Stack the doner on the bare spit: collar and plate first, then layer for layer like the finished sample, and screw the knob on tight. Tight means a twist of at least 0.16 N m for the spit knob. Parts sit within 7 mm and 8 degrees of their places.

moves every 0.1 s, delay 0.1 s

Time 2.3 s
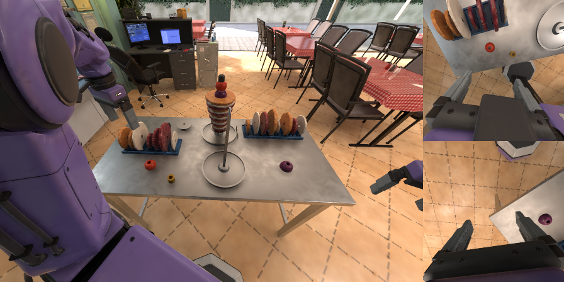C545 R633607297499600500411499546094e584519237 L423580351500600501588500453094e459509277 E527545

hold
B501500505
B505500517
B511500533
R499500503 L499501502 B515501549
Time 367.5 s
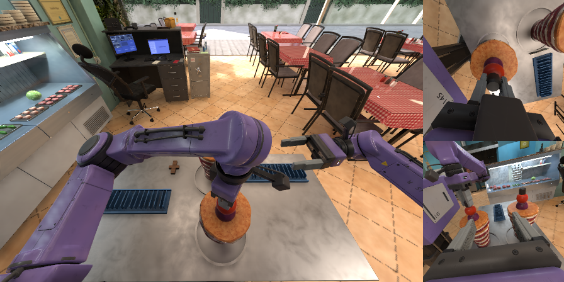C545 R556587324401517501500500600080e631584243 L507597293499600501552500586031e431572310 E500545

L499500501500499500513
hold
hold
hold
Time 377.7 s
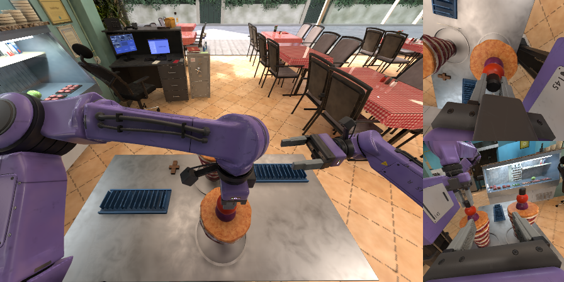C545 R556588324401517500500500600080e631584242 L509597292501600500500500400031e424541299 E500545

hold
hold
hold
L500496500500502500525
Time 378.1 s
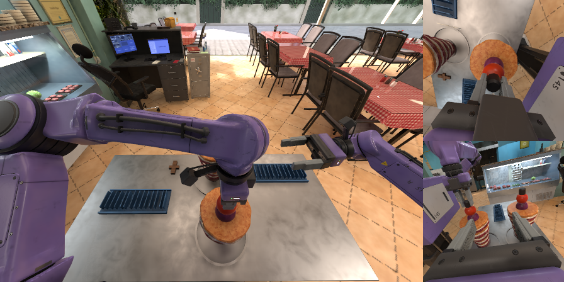C545 R556588324401517500500500600080e631584242 L508597291501600500500500400031e424542299 E500545

hold
hold
hold
hold
L500499500
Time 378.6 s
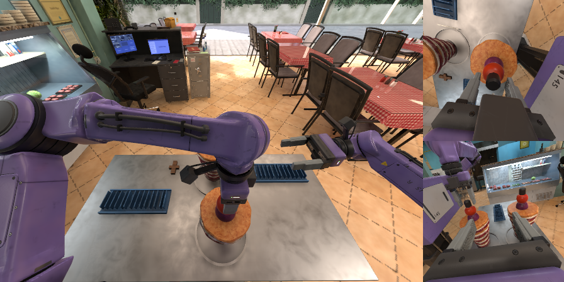C545 R556588324401517500500500600080e631584242 L509596292501600500498500400056e424541299 E500545

L500497500
L500492500500500500505
L500487499
L500482499
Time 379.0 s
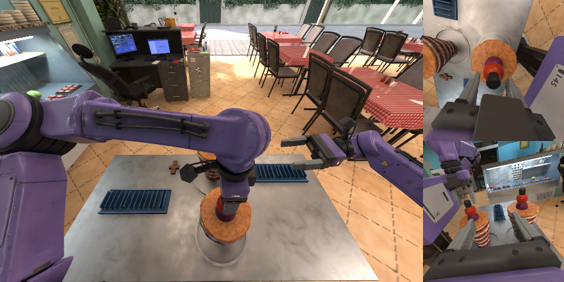C545 R556588324401517500500500600080e631584242 L509595292501600500498500400061e424541299 E500545

L499481500
L493482503
L486485505500500500504e486498496
L474490510e475504496
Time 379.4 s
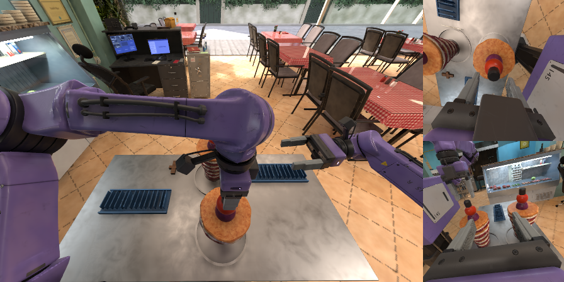C545 R555588324401516500500500600080e631584242 L507588292501600500498500400065e423537296 E500545

L464496513e466509495
L456500517e459511492
L452501518500500500504e457513490
L453501518e459514488
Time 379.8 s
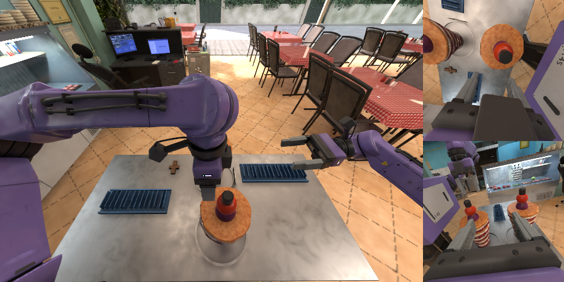C545 R556588324401517501500500600080e631584242 L494586297502600500498500400069e412540294 E500545

L455501518500500501503e463514487
L456501519e466514486
L455501520e467515484
L454502520e468516482
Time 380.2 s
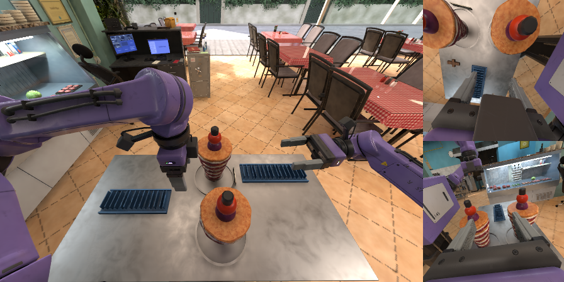C545 R556588324401517501500500600080e631584242 L477587304502600500498500400072e397546289 E500545

L453503520499500501504e470517481
L453503519e472517481
L453504518
L453504518
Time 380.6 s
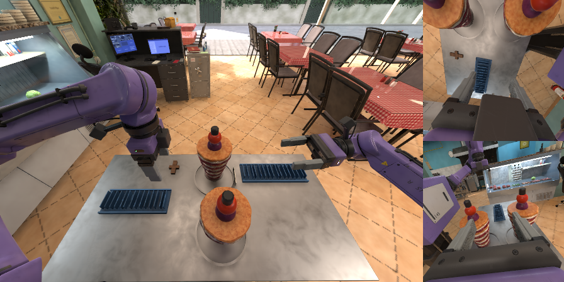C545 R556588324401517501500500600080e631584242 L460587312501600499498499400076e385552283 E500545

L453504519501499501504
L457503518
L463503515
L475502511500500500500
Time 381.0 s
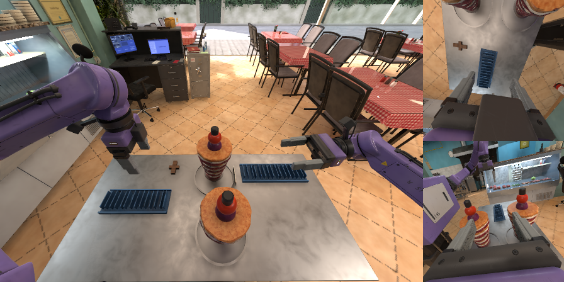C545 R556588324401517501500500600080e631584242 L443589319501600500499500400080e377557275 E500545

L485502506
L494501503
L498500501500500501500
L500500500
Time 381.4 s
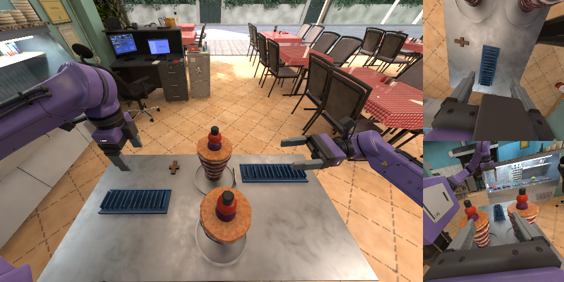C545 R556588324401517500500500600080e631584242 L438589321501600500499500400080e374560272 E500545

hold
hold
hold
hold
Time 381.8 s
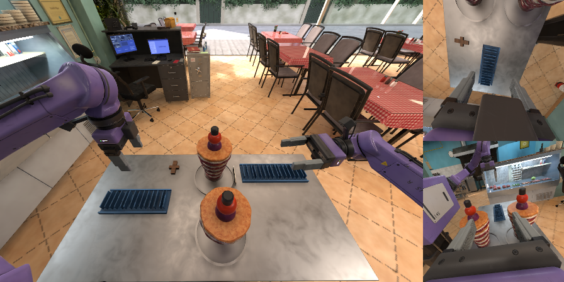C545 R556588324401517500500500600080e631584242 L438589321501600500499500400080e374559272 E500545

hold
hold
hold
hold
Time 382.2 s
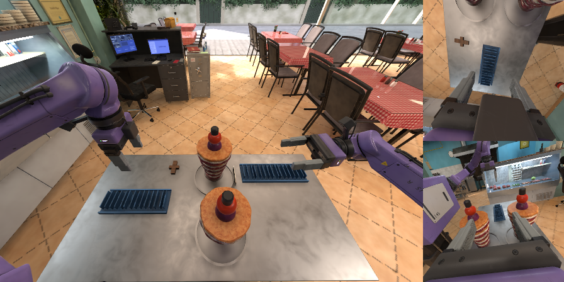C545 R556588324401517500500500600080e631584242 L438589321501600500499500400080e374559272 E500545

done
